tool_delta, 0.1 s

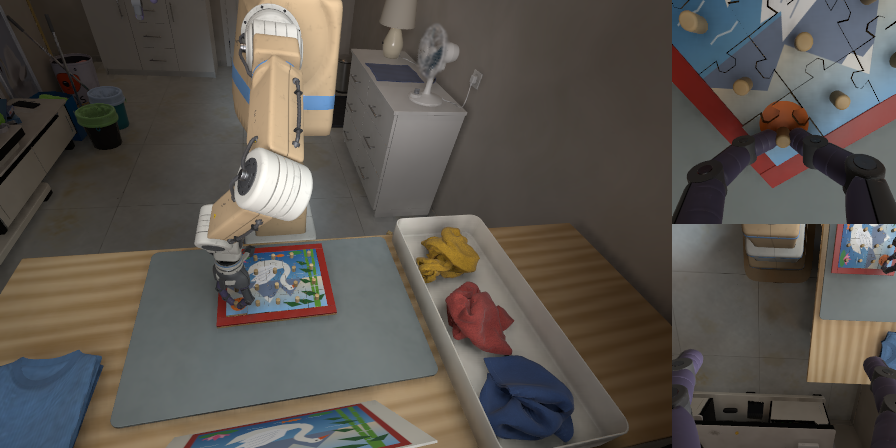R -390 189 858, 0 100 0, 19 0 -98, 126, tips 0 -74 146, 0 74 147. L -179 758 500, 0 100 0, 93 0 -38, 7, tips 0 11 146, 0 -12 147. Base. Camera 805, 7 68 73, 100 -10 0

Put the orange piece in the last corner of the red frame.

R500500500500500500500 L500500502500500500493t500492497i500513494 B500500500
